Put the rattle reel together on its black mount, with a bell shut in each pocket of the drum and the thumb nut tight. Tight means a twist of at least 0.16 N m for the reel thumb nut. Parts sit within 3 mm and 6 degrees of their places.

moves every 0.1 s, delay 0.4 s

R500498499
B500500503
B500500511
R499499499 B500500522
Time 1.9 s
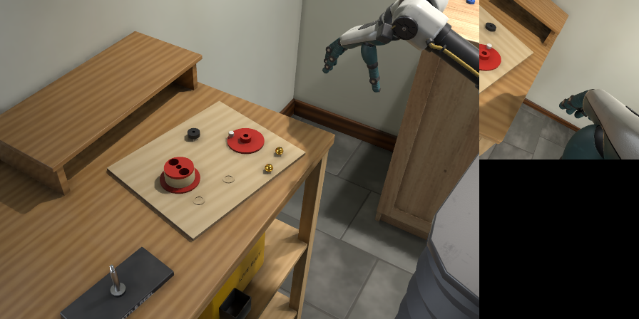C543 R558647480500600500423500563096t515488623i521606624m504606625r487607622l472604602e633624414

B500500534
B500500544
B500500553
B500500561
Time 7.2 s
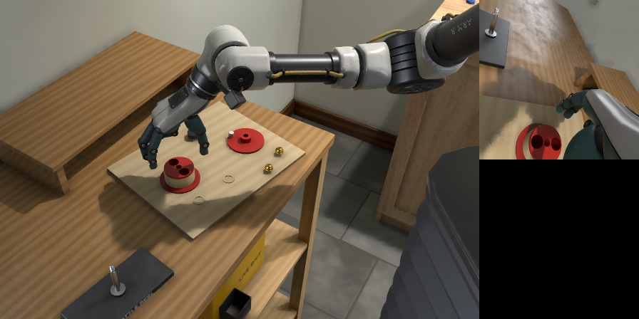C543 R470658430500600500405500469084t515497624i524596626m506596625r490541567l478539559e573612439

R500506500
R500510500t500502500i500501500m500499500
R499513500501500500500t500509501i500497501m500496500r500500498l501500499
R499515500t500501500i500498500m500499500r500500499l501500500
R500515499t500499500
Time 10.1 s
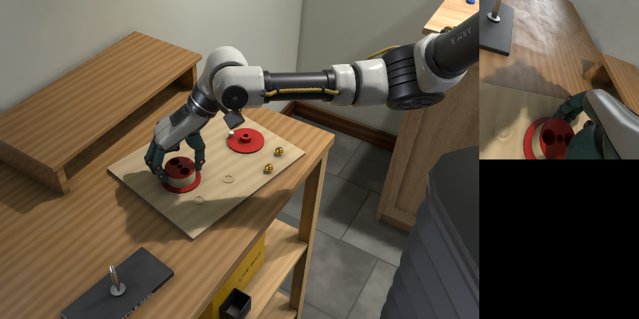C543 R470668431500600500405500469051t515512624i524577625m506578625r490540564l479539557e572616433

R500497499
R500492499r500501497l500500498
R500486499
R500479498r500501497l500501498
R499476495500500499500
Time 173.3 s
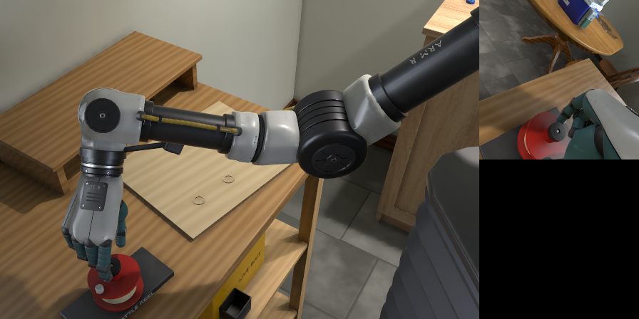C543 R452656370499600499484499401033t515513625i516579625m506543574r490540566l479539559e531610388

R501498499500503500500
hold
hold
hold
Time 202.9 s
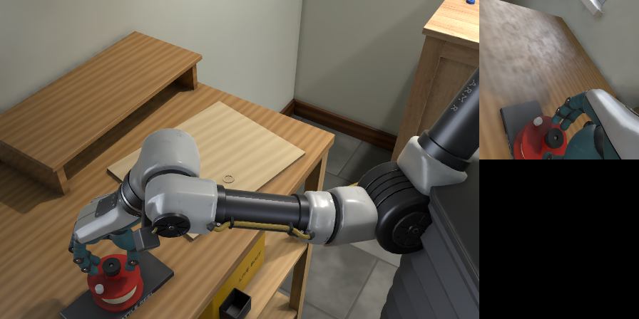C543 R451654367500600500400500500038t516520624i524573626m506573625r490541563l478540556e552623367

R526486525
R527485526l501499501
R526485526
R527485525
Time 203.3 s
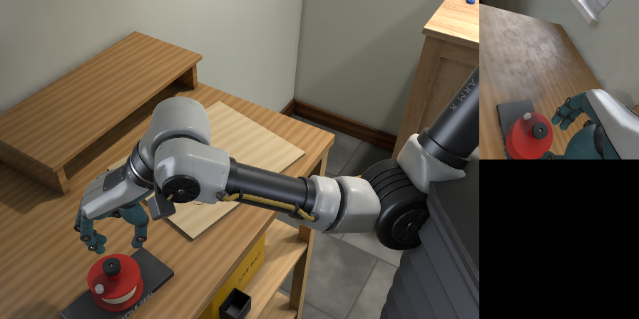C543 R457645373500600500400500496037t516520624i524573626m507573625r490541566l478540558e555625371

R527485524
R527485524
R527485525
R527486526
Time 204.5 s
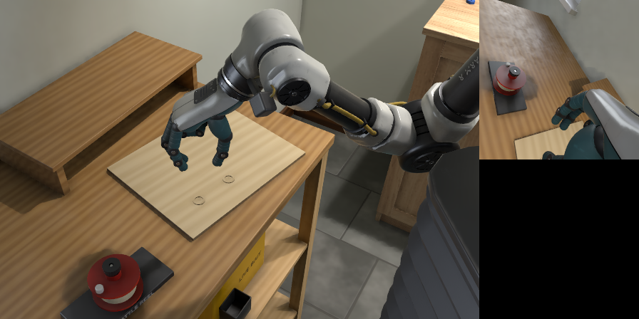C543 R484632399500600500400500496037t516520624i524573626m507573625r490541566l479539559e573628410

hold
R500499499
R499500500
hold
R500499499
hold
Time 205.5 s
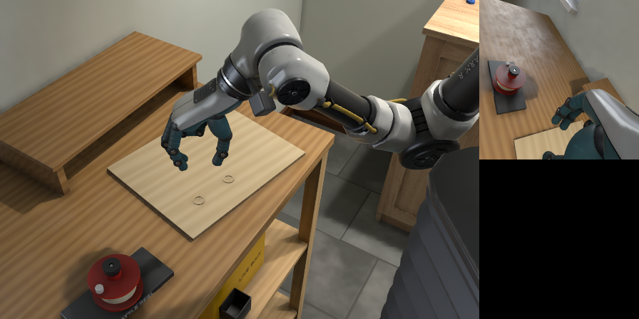C543 R484632400500600500400500496037t516520624i524573626m507573625r490541566l479539559e573628411

hold
hold
hold
hold
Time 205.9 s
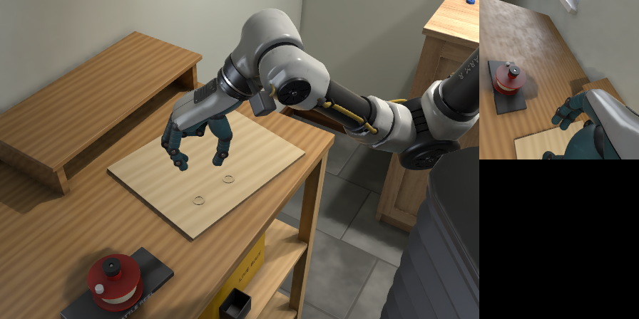C543 R484632400500600500400500496037t516520624i524573626m507573625r490541566l479539559e573628411

hold
hold
hold
hold
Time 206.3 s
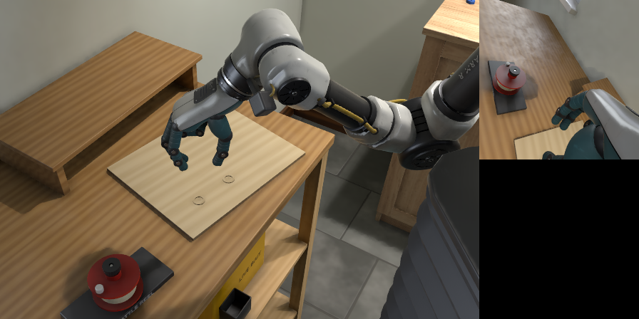C543 R484632400500600500400500496037t516520624i524573626m507573625r490541566l479539559e573628411

done
